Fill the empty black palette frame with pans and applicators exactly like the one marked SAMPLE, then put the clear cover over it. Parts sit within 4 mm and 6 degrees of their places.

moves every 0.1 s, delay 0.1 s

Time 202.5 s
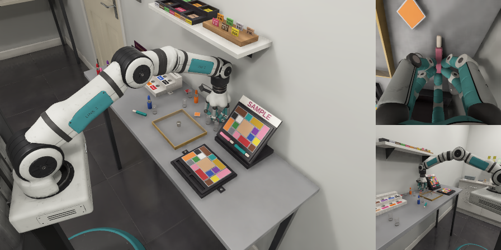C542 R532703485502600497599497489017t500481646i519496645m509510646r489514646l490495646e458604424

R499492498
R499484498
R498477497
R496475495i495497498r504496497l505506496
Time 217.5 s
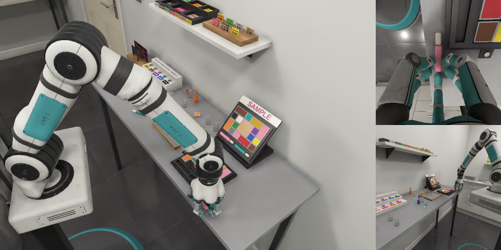C542 R515703372501600500595499468024t500479647i520495647m511515647r488516647l481494647e445565372

R499500500m496495500r504495500l506502500
Rm496495500r504495500l505502500
Ri500499500m496495500r504495500l506502500
R499500499m496495499r501499499l502501499
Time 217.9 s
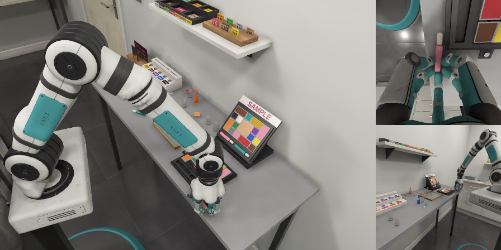C542 R515703372501600500595499468017t500477647i521494647m508510648r492512648l486495647e445566372

Rt500503498i496501498m497497497r502496497l504502497
R499501500t500507497i491503496m494494495r505493495l508504495
Ri492502496m495495495
Rt500504499i495500498m496496497r504495497l506503497
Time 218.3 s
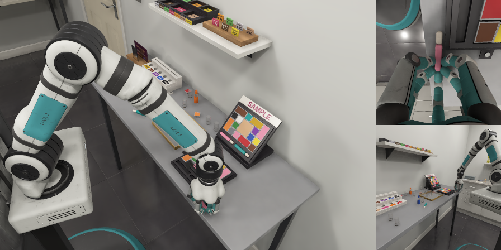C542 R515703372501600500595499468014t500479646i518495646m507509647r493510646l488495647e445566372

Rm495496497l505504497
hold
Ri496498499
hold
R499500499
hold
Rm494496496l505505496
Rt500504498i495498498m493495495l506506496
R499499500i494498498m492495495r504494497
R499493501500498500500t500503498i496498498m493496496r503496497l505505497
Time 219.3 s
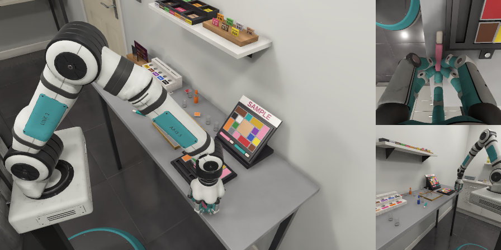C542 R515703373501600500595499468013t500480646i518495646m508508647r493510646l488495646e445566372

R498486502500495500500
R495480506500487500500i496497499l505506497
R493476510500479500500t500503499r503496498
R491478514499472500500
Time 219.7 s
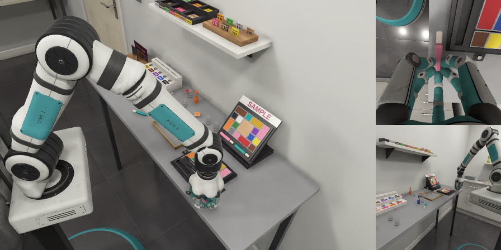C542 R513695375501600500599499487013t500479646i518495646m508509647r493510646l488495647e439562373

R490484516499467500500t500504498i495498498m492496496r503495497l506506496
R490488517500465501500t500505498i494498497m492495495r504494496l507507495
R491490518500465501500m491495495
R491493518500465500500
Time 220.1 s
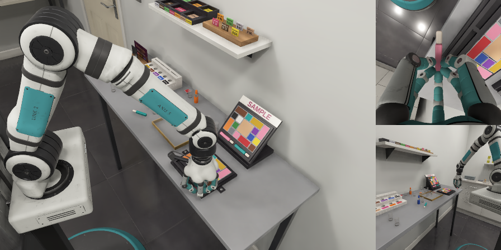C542 R509689383500600499592500538013t500480646i518495646m507509647r493510646l488495646e433559375

R490494517500465500500
R490495517500465501500
R491496517501465501500
R491498517501465500500
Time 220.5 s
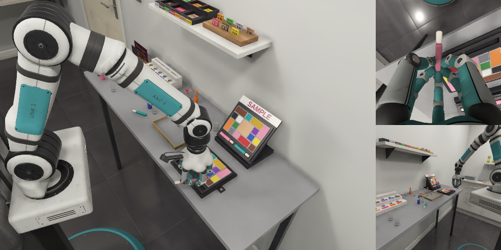C542 R506688391500600500559500580013t500480646i518495646m507509647r493510646l488495646e430558377

R490500517500465500500
R490501518500465500500
R490501518500466500500
R489503517500466500500
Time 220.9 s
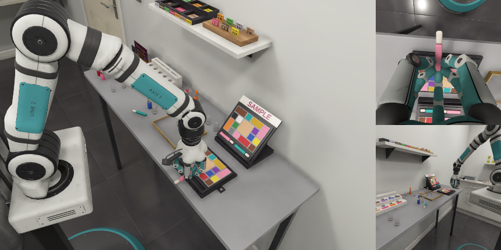C542 R501688399501600499510501600013t500480646i518495646m507509647r493510646l488495646e428557380

R489504517500465500500
R490504517500465500500
R491504516501465500500i494497499
R490505516501465501500
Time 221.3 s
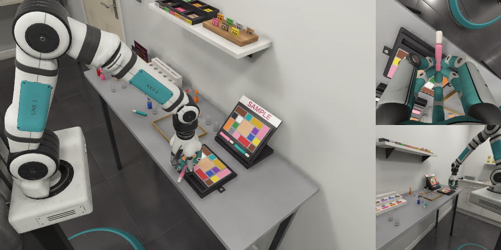C542 R497690407501600500457501590013t500480646i518495646m507509647r493510646l488495646e427557382

R489506517500465500500
R489507518500465500500
R490507517500466500500
R492506515500471500500
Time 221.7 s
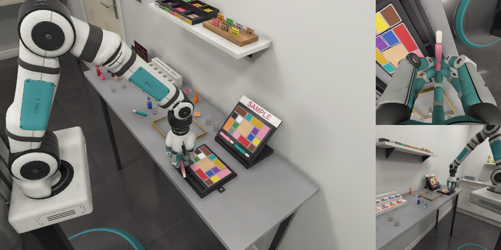C542 R493694415500600499417501556013t500480646i518495647m507509647r493510646l488496646e428558385

R493504512500476500500
R496502508501483500500
R498501504501490500500
Rt500504498i495497497m492496495r503495497l505507496
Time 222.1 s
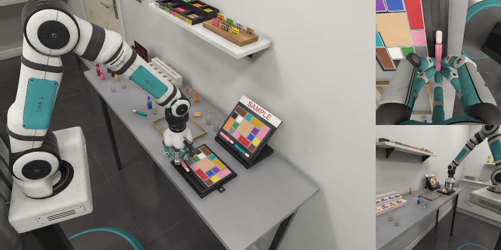C542 R491695420501600500405501531013t500480646i518495647m507509647r493510646l488496646e428559387

Rt500503498i496497498m493497496r502496498l504506497
R499499499500500500500
hold
Rr502496498
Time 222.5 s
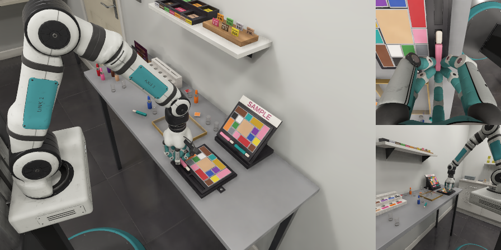C542 R491695420500600500405501530014t500479646i518495646m507509646r493510647l488496646e428559388

R498502499502499502500
R497504500504498504500
R499505500503498503500
R500503499502499502500
